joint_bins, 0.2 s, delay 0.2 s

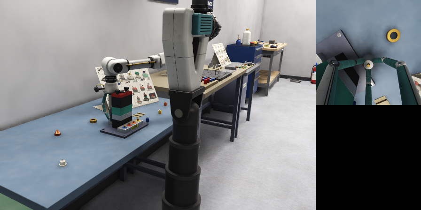R joints 52 46 -73 109 62 -87 119, 519 -209 33, 0 0 -100, 51 -86 0, 24, tips 0 -18 199, 16 9 199, -15 9 199. Torso joints 425. Base. Camera -382 926 548, 46 -84 -29, -87 -49 3

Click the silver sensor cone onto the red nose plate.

137 129 134 136 137 116 127 13 128 128 128 128 128 128 128 128 128 128 128 128 128
